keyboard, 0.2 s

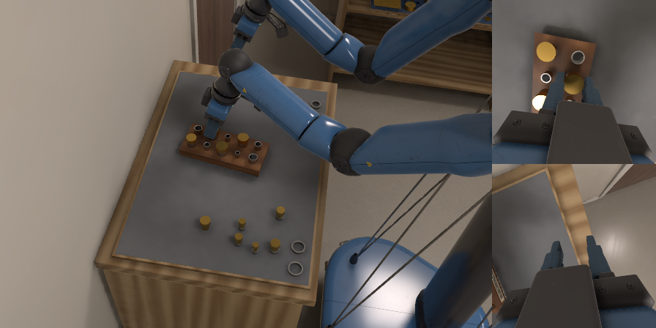R 12 957 1182, -32 94 10, 31 0 95, 40. L -45 1004 921, -23 97 6, 31 1 95, 31. Base. Camera 1070, 3 78 63, 100 -4 0

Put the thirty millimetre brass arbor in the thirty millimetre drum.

L> z15
